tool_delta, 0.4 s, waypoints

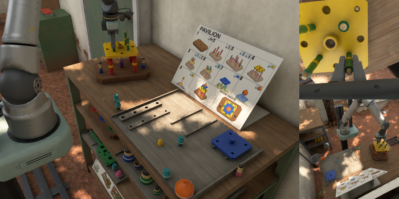R -169 497 1121, 0 100 0, 22 0 -97, 13. Base. Camera 1533, 0 59 81, 100 0 0

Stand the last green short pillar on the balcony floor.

R500500501500500500517 B500500500
